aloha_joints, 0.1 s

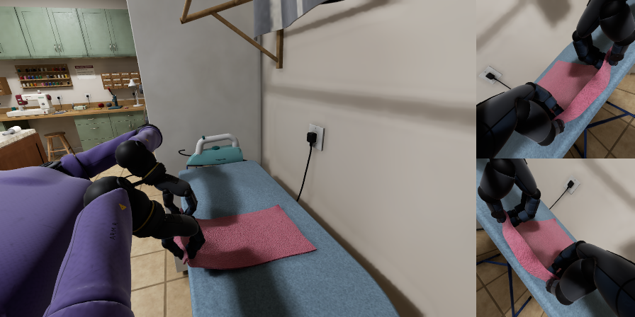R joints 118 37 -79 129 70 -91 79, 493 -95 943, 4 0 -100, 97 22 4, 2, tips 18 31 104, 26 49 106, 7 49 106. L joints 121 28 -83 124 70 -90 84, 493 47 943, 4 -1 -100, -98 21 -4, 1, tips 18 -34 103, 26 -50 106, 7 -50 106. Torso joints 162. Camera 509 -491 1295, 25 90 -36, 96 -28 -4
[2.106, 0.484, -1.444, 2.172, 1.214, -1.579, 1.472, 0.01, 0.018, -0.034, 0.103, 0.026, -0.050, 0.106, 0.007, -0.050, 0.106, 2.058, 0.641, -1.387, 2.258, 1.217, -1.589, 1.372, 0.02, 0.018, 0.031, 0.104, 0.026, 0.049, 0.106, 0.007, 0.049, 0.106, 0.162]

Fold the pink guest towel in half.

[2.190, 0.472, -1.372, 2.221, 1.335, -1.652, 1.521, 0.00, 0.020, -0.048, 0.097, 0.026, -0.036, 0.098, 0.007, -0.042, 0.103, 2.146, 0.628, -1.316, 2.298, 1.352, -1.663, 1.419, 0.00, 0.019, 0.049, 0.096, 0.026, 0.032, 0.098, 0.007, 0.039, 0.102, 0.161]
